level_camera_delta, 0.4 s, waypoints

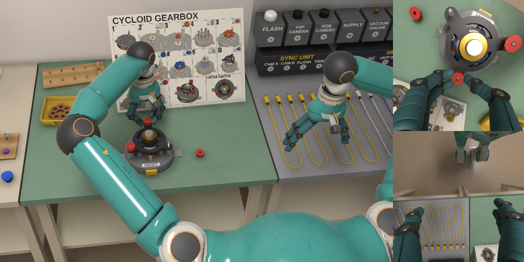R 333 876 817, 0 100 0, -99 0 -13, 126, tips 0 -75 146, 12 74 147, -12 74 147. L -108 990 994, 3 100 2, -87 3 -49, 17, tips 0 18 145, 12 -17 147, -12 -16 146. Base. Camera 1081, 3 72 69, 100 -4 0

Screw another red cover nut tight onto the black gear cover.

R500500500 L500500501500600500484t500486495i500512496m500511496 B500500500
